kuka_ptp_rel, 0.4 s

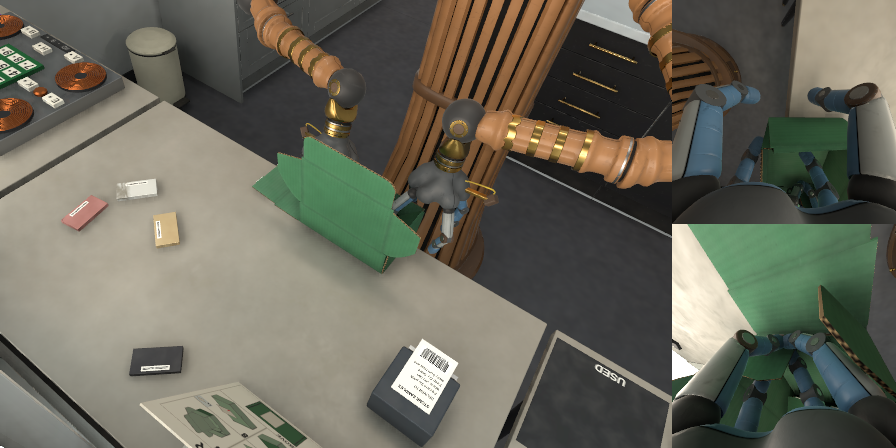R joints 55 55 -112 120 28 -78 -41, 594 -97 21, 41 11 -90, -41 91 -7, 2, tips 0 -11 176, 9 -2 178, -2 11 179, -12 2 178. L joints 49 72 -114 125 52 -83 -47, 521 142 50, 16 4 -99, 64 76 13, 97, tips 0 58 179, 58 0 179, 0 -59 179, -72 -21 178. Torso joints 464. Base. Camera 1225 288 871, -56 -29 -78, -56 82 10

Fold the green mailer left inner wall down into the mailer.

R: PTP_REL {A1 -0.24, A2 -0.11, A3 0.08, A4 -0.04, A5 -0.05, A6 -0.14, A7 0.12}
R: GRIP(0.0)
L: PTP_REL {A1 -0.97, A2 0.26, A3 -0.34, A4 0.77, A5 -1.49, A6 0.72, A7 -1.21}
L: GRIP(86.7)
L: SET_thumb({thumb_x 0.0, thumb_y -4.9, thumb_z -1.2})
L: SET_index({index_x -7.1, index_y 0.0, index_z -1.7})
L: SET_middle({middle_x 0.3, middle_y 6.8, middle_z -1.6})
L: SET_ring({ring_x -43.2, ring_y -17.8, ring_z 16.8})
SET_base({forward -0.1, left 0.2, turn_left 0.06})
